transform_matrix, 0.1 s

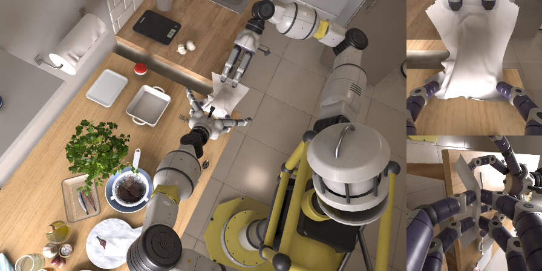R 493 -508 134, 8 78 -62, 6 62 78, 0, tips 29 -7 235, 29 17 236, -29 14 236, -29 -11 235. L 500 -393 44, -10 -88 -46, -99 11 0, 202, tips 29 159 208, 29 -164 206, -29 -86 235, -29 60 234. Camera 462 322 1295, 4 -40 -91, -93 -35 11
right matrix: -0.995 0.064 0.077 0.493 0.100 0.616 0.781 -0.508 0.002 0.785 -0.620 0.134; gripper: 0.000; thumb: 0.029 -0.007 0.235; index: 0.029 0.017 0.236; middle: -0.029 0.014 0.236; ring: -0.029 -0.011 0.235
left matrix: -0.052 -0.993 -0.102 0.500 -0.457 0.115 -0.882 -0.393 0.888 0.001 -0.460 0.044; gripper: 0.202; thumb: 0.029 0.159 0.208; index: 0.029 -0.164 0.206; middle: -0.029 -0.086 0.235; ring: -0.029 0.060 0.234

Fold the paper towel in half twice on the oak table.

right matrix: -0.995 0.064 0.077 0.493 0.100 0.653 0.751 -0.509 -0.002 0.755 -0.656 0.125; thumb: 0.029 0.009 0.228; index: 0.029 -0.009 0.225; middle: -0.029 -0.011 0.225; ring: -0.029 0.011 0.225
left matrix: -0.058 -0.993 -0.105 0.503 -0.466 0.120 -0.877 -0.381 0.883 -0.002 -0.470 0.041; index: 0.029 -0.165 0.206; middle: -0.029 -0.085 0.235; ring: -0.029 0.056 0.234
